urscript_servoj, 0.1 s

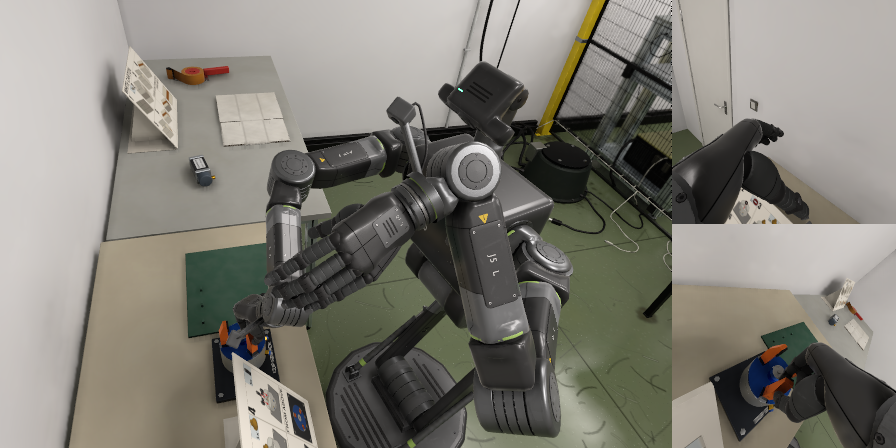R joints 95 -1 -105 70 77 -106 143, 509 -18 964, 1 1 -100, 28 -96 -1, 5, tips 14 33 123, 15 61 126, 7 45 63, -11 43 56, -22 42 51. L joints 103 36 -40 105 50 -107 97, 496 190 1420, 61 -48 -64, -73 -66 -20, 96, tips 15 12 123, 21 -106 124, 4 -106 125, -13 -107 122, -28 -104 102. Torso joints 325. Base. Camera 653 533 1818, -38 -63 -67, -89 46 7
servoj([1.6634, -0.0212, -1.8354, 1.2194, 1.3471, -1.8519, 2.4906]) # right
rq_move(242) # right
set_thumb([0.014, 0.033, 0.123]) # right
set_index([0.015, 0.061, 0.126]) # right
set_middle([0.007, 0.045, 0.063]) # right
set_ring([-0.011, 0.043, 0.056]) # right
set_little([-0.022, 0.042, 0.051]) # right
servoj([1.7943, 0.6367, -0.6958, 1.8256, 0.8702, -1.8716, 1.6868]) # left
rq_move(0) # left
set_thumb([0.015, 0.012, 0.123]) # left
set_index([0.021, -0.106, 0.124]) # left
set_middle([0.004, -0.106, 0.125]) # left
set_ring([-0.013, -0.107, 0.122]) # left
set_little([-0.028, -0.104, 0.102]) # left
set_torso([0.325])
set_base([0.000, 0.000, 0.0000])

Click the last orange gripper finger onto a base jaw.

servoj([1.6576, -0.0186, -1.8399, 1.2213, 1.3471, -1.8519, 2.4897]) # right
rq_move(255) # right
set_thumb([0.017, 0.050, 0.117]) # right
set_index([0.019, 0.041, 0.118]) # right
set_little([-0.021, 0.041, 0.052]) # right
servoj([1.7972, 0.6338, -0.6972, 1.8214, 0.8691, -1.8716, 1.6857]) # left
set_base([0.000, 0.000, -0.0002])
